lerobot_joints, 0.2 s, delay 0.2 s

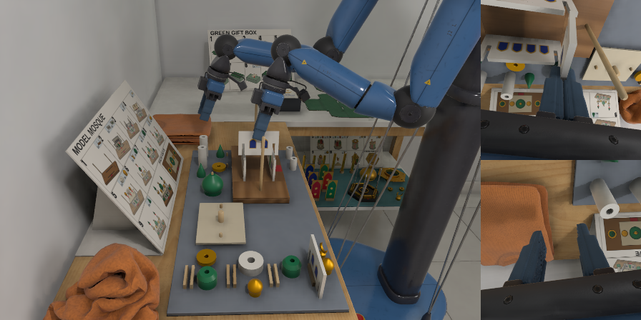R joints -6 19 81 1 -80 -4, 624 -156 128, 33 6 -94, -17 98 0, 40. L joints -29 4 108 -17 -102 23, 467 73 165, 28 17 -95, 0 98 17, 5. Torso joints 785. Base. Camera 556 904 574, -4 -86 -51, -100 4 2
{"right_j1.pos": -5.7, "right_j2.pos": 18.9, "right_j3.pos": 81.4, "right_j4.pos": 1.5, "right_j5.pos": -80.4, "right_j6.pos": -4.2, "right_grip.pos": 42, "left_j1.pos": -28.9, "left_j2.pos": 4.0, "left_j3.pos": 108.3, "left_j4.pos": -16.7, "left_j5.pos": -102.0, "left_j6.pos": 22.6, "left_grip.pos": 5, "t1.pos": 785.3, "forward.pos": 0.0, "left.pos": 0.0, "turn_left.pos": 0.0}

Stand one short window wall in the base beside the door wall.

{"right_j1.pos": -5.7, "right_j2.pos": 18.9, "right_j3.pos": 81.4, "right_j4.pos": 1.5, "right_j5.pos": -80.4, "right_j6.pos": -4.2, "right_grip.pos": 42, "left_j1.pos": -29.0, "left_j2.pos": 3.7, "left_j3.pos": 107.2, "left_j4.pos": -16.6, "left_j5.pos": -100.7, "left_j6.pos": 23.1, "left_grip.pos": 0, "t1.pos": 785.3, "forward.pos": -0.1, "left.pos": 0.0, "turn_left.pos": 0.0}
